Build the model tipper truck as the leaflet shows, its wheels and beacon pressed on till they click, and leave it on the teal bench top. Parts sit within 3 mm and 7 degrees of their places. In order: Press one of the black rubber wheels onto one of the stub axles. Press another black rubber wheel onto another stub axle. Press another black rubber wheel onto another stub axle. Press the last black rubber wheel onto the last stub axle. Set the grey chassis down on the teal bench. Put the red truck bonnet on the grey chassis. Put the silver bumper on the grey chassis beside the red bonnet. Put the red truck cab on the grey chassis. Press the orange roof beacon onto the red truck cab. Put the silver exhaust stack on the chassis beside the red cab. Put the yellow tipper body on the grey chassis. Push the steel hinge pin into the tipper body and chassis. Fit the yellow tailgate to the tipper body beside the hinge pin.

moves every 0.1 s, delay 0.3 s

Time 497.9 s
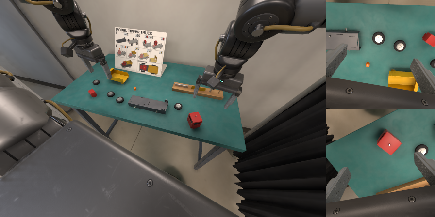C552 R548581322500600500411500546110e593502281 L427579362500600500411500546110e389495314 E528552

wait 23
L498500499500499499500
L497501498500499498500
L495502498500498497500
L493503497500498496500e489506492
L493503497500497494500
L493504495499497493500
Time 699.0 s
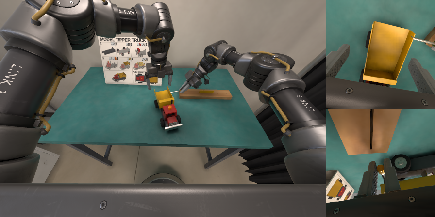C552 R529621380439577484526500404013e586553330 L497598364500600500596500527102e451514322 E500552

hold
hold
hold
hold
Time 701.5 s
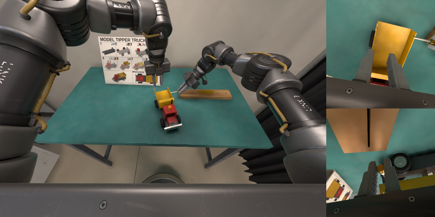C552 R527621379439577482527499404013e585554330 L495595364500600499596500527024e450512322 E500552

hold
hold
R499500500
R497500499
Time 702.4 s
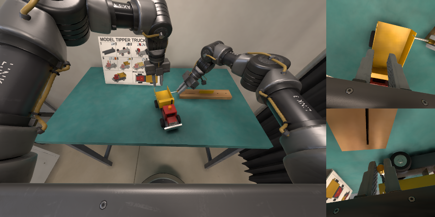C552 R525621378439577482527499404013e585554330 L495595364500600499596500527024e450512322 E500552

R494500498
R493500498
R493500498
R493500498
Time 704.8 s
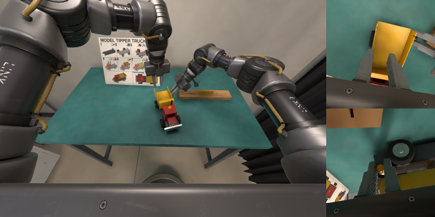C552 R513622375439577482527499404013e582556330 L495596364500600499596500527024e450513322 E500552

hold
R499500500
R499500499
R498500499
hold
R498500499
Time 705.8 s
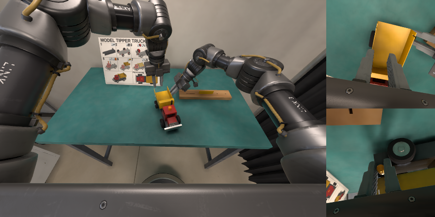C552 R512622375439577482527500404013e582556330 L495596364500600499596500527024e450513322 E500552

R498499499
hold
R498500499
hold
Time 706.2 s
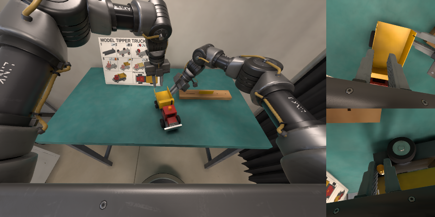C552 R512622374439577482527500404013e582556330 L495596364500600499596500527024e450513322 E500552

R498500499
hold
R499500499
hold
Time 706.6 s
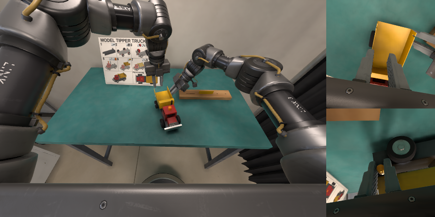C552 R511622374439577482527500404013e581556330 L495596364500600499596500527024e450513322 E500552

R500500500
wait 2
R499500500
R498500500
hold
R498500499
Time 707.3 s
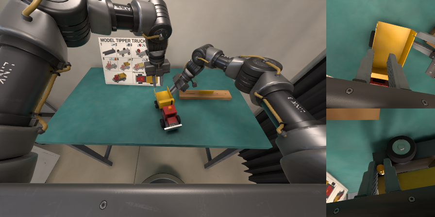C552 R511623374439577482527499404013e581557330 L495596364500600499596500527024e450513322 E500552

R498500499
R498500499
hold
R498500500
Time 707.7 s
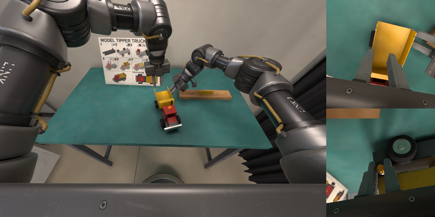C552 R510623374439577482527499404013e581557330 L495596364500600499596500527024e450513322 E500552

hold
R498499499
hold
hold
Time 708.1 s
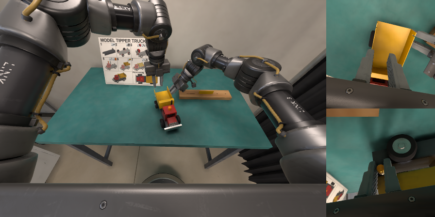C552 R509623374439577482527499404013e580557330 L495596364500600499596500527024e450513322 E500552

hold
R500500500501500500514
R500500500501499500506
hold
hold
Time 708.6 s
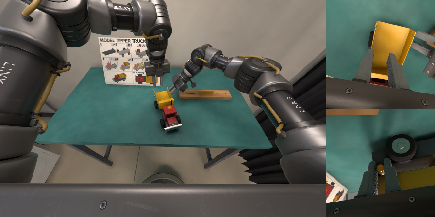C552 R509622374439577482527500404013e581557330 L495596364500600499596500527024e450513322 E500552

hold
hold
R501498500 L495499497
R503497500 L489498494500501500500
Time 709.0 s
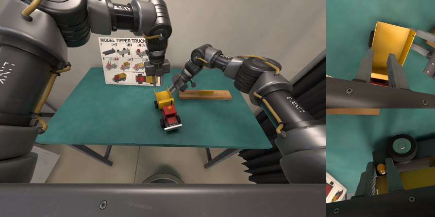C552 R509623374439577482528500404019e581557330 L495596364500600499596500527024e450513322 E500552

R505495501 L482497492
R507494502 L477496491500501500500
R509491503 L475496489500501500500
R512489503 L474495488
R516487504500501499500 L474496487500502500500
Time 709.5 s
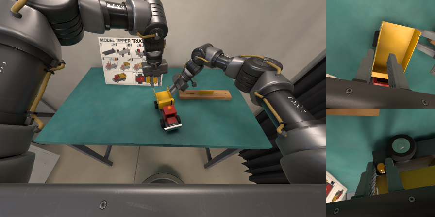C552 R511621374439577482528500404019e582556330 L490596361500600500596500526024e442511322 E500552

R522486505500501497500 L473495487e472492493
R530487505501503493500 L473495488
R538491504501504489500 L473495488499501500500
R542495504502506486500e515477494 L473496488
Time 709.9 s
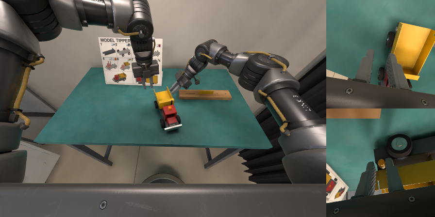C552 R516617376440578483527500404019e584552330 L480594357500600500597500524024e430508320 E500552

R543498505502506484500 L473497488500502500500
R543498505502507483500e509476495 L473497488
R543498505502507483500e506476495 L474497488
R544497505502506484500 L474496488499501501500
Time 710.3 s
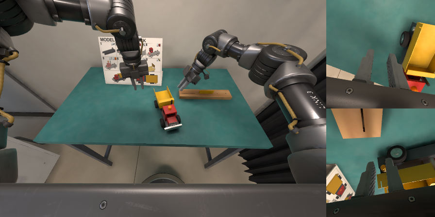C553 R531614378451587488521498402019e590543328 L469592352500600499597500523024e418506317 E500552

R545497505502506484500e503476495 L473495488
R542499504502506485500 L473496488500502500500
R536498503502505486500 L473495489
R530498503502505488500 L473495489500501500500
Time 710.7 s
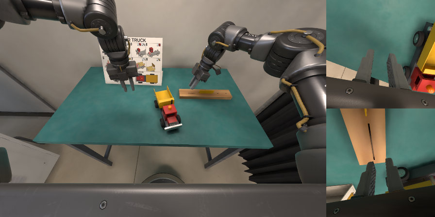C552 R548612380471596494512498401019e593534326 L459590347500600500598500521024e408504313 E500552

R526498503501504489500 L474496489499501500500
R524499504501504491500 L477496490e481495487
R521500503501503492500 L480496491500501501500
R518502502501502494500 L483497492
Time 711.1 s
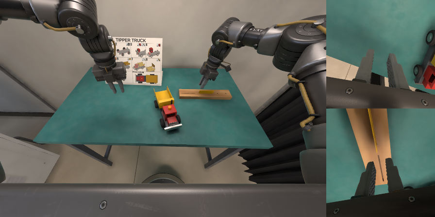C552 R562611381488599499504499400019e593530326 L448588343500600500598500519024e398504308 E500552

R514504501501502495500 L486498493500501500500
R510506501 L487498495
R506508500500501498500 L489498496500501500500e493495491
R503508500 L491499496
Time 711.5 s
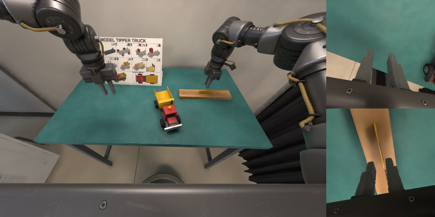C552 R570612383498600500500500400019e592530326 L440587339500600500598500518024e391503303 E500552

R501507500500500499500 L493498496e498492492
R500506500 L495499497
R500505500 L495499498
R500504500 L497500498
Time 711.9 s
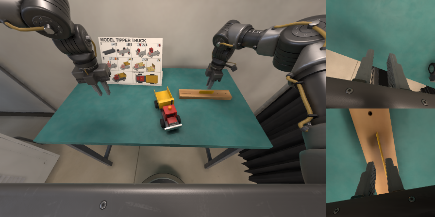C552 R573615383501600500499500400019e592531326 L436587337500600500599500517024e389501300 E500552

hold
R500500500 L500500500
hold
hold
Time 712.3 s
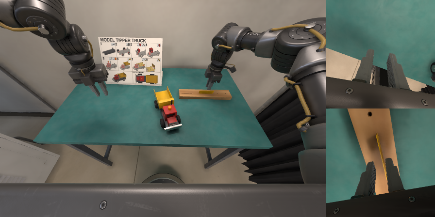C552 R573617383501600500499500400019e592532326 L435587336500600500598500517024e388500299 E500552

hold
R500503499
R500506499
R499509498
R499510499500501501500
R499510499
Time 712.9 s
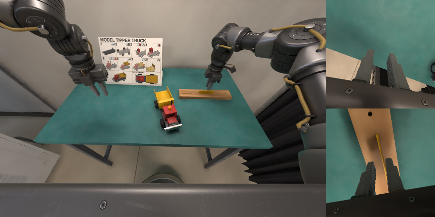C552 R573617383501600500499500400019e593533326 L435587337500600500598500517024e388500299 E500552

R500510499
R499509499
R500509499
R500507500
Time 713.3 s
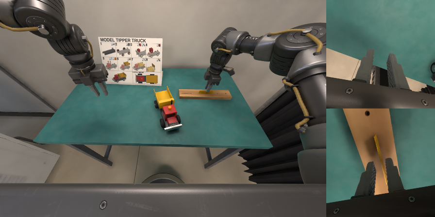C552 R572621382500600500498500400019e593536326 L435587337500600500598500517024e388500299 E500552

R500506499
R500505499
R500504499
R500503500
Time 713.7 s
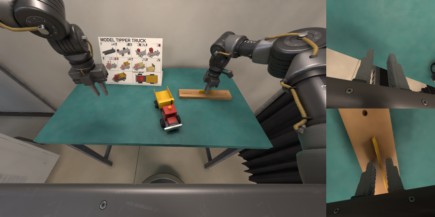C552 R572625382500600500498500400019e594538327 L435587337500600500598500517024e388500299 E500552

R500502500
hold
hold
hold
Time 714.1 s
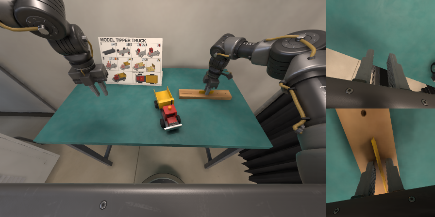C552 R572626382500600500498500400019e594538327 L435587337500600500598500517024e388500299 E500552

R500500500500500500481
R500501500
hold
hold
hold
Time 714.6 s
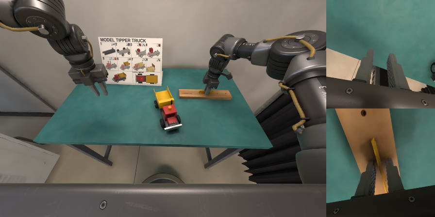C552 R572627382500600500498500400008e594539327 L435587337500600500598500517024e388500299 E500552

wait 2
R500498500
R500496500
R500494500
R500493499
